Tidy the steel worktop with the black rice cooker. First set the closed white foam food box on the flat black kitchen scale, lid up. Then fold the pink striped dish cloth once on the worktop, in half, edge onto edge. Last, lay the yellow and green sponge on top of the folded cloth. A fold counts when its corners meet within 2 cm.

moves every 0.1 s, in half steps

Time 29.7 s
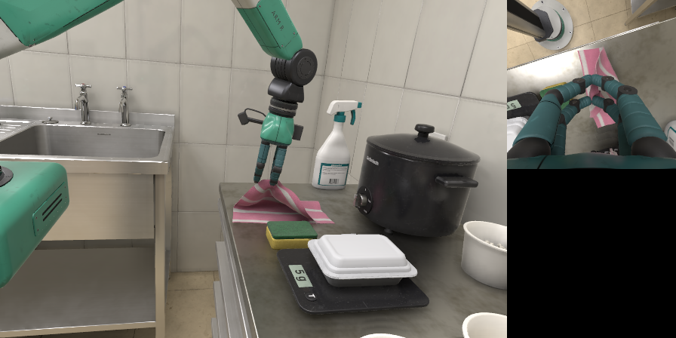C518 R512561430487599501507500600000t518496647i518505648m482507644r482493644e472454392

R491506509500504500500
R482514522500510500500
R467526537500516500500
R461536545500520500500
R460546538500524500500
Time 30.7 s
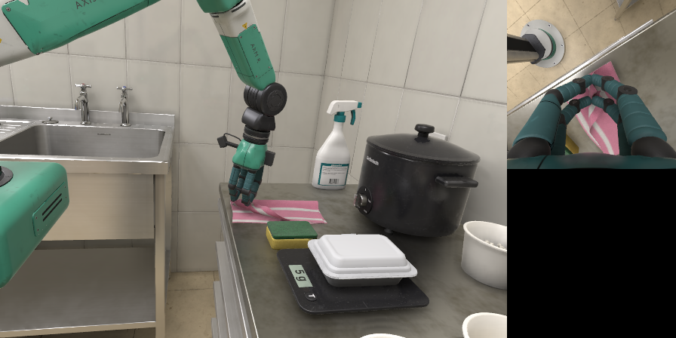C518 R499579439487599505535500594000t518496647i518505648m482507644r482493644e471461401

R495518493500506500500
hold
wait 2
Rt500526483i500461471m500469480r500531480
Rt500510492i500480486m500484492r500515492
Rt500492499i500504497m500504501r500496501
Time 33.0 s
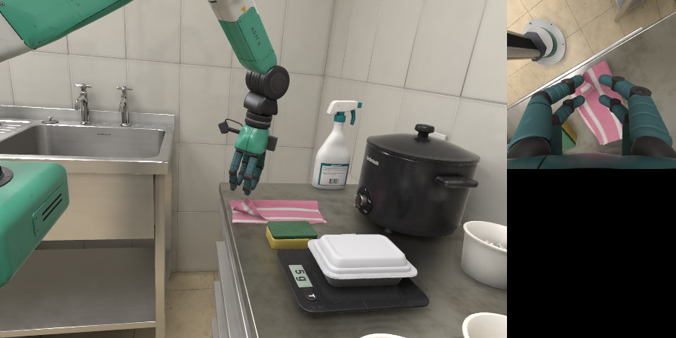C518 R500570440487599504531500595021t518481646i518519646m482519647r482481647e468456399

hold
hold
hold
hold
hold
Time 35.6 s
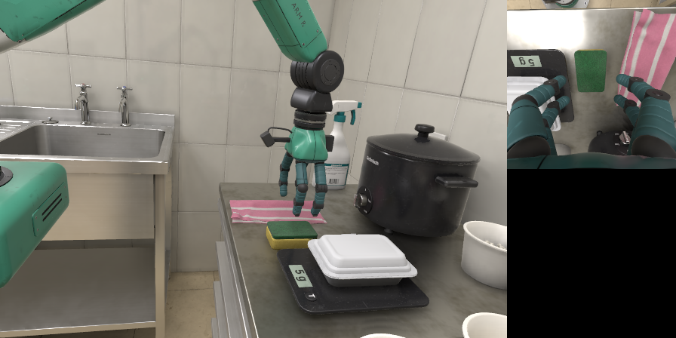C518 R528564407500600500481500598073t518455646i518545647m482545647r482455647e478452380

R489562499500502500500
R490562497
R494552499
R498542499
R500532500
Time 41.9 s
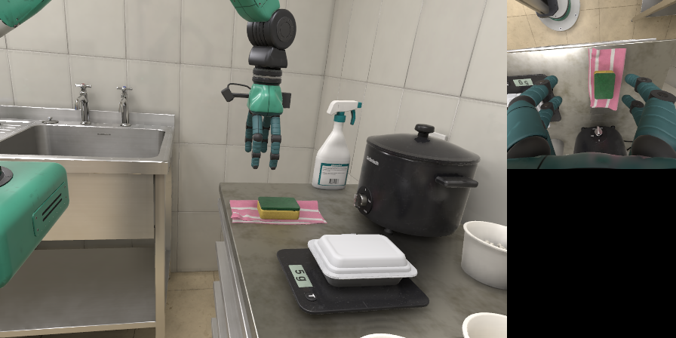C518 R507546426500600500487500599099t518442647i518558646m482558646r482442647e460440385

R500500500
hold
hold
hold
hold
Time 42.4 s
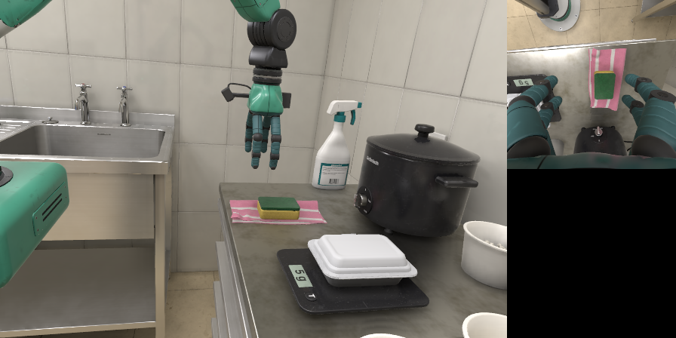C518 R507546426500600500487500599099t518442647i518558646m482558646r482442647e460440386

hold
hold
hold
hold
hold
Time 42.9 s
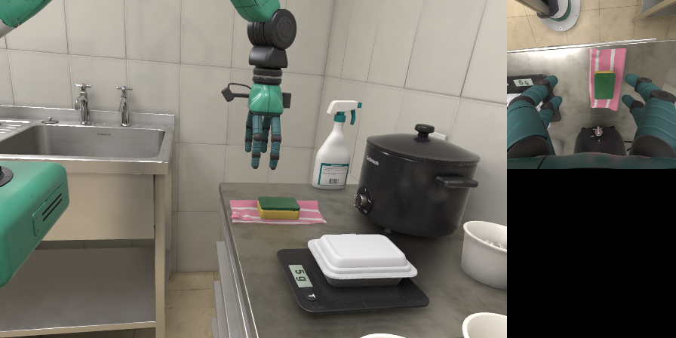C518 R507546426500600500487500599099t518442647i518558646m482558646r482442647e460440386

done
